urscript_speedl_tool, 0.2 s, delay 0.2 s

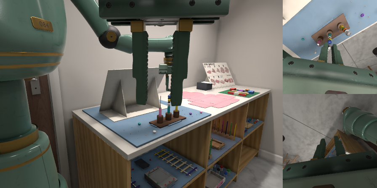R 19 39 176, 0 100 0, -99 0 11, 26. L 142 159 809, 0 100 0, 99 0 -14, 13. Base. Camera 1142, 0 23 97, 100 0 0

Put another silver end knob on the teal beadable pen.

speedl(in_tool([0.000, 0.000, 0.000, 0.00, 0.00, 0.00]), a=5) # right
rq_move(196) # right
speedl(in_tool([0.001, -0.003, 0.014, 0.00, 0.00, 0.00]), a=5) # left
rq_move(233) # left
set_base([0.000, 0.000, 0.00])
